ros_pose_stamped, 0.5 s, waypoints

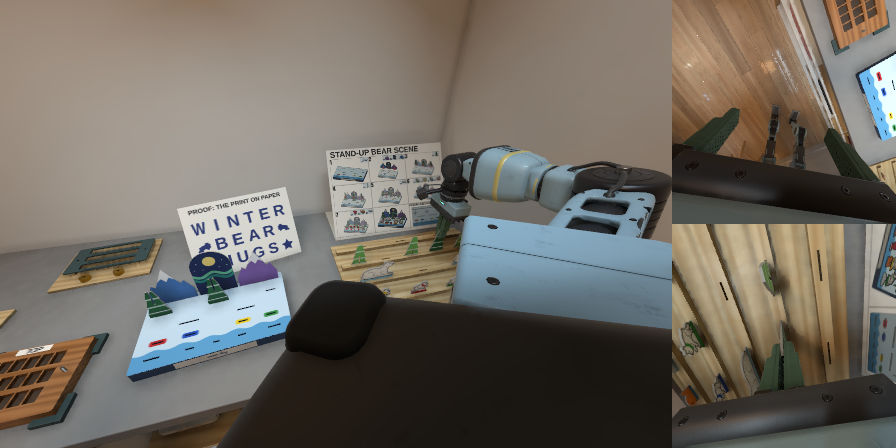R 115 -772 86, 1 0 -100, 65 -76 0, 3. L 493 125 331, 0 0 -100, 0 -100 0, 110. Base. Head -63 34. Camera 118 -79 537, 37 -74 -56, -89 -45 0
right_pose: {position: {x: 0.1145, y: -0.7723, z: 0.0863}, orientation: {x: -0.939, y: -0.344, z: -0.006, w: 0.000}}
right_gripper: {position: 0.0029}
left_pose: {position: {x: 0.4935, y: 0.1247, z: 0.3308}, orientation: {x: 1.000, y: 0.000, z: 0.001, w: 0.001}}
left_gripper: {position: 0.1100}
base: {forward: 0.0000, left: 0.0000, turn_left: 0.000}
head: {pan: -1.107, tilt: 0.594}

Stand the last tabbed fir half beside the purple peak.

right_pose: {position: {x: 0.1154, y: -0.7696, z: 0.1099}, orientation: {x: -0.939, y: -0.344, z: -0.006, w: 0.000}}
right_gripper: {position: 0.0000}
left_pose: {position: {x: 0.4936, y: 0.1246, z: 0.3308}, orientation: {x: 1.000, y: 0.000, z: 0.001, w: 0.001}}
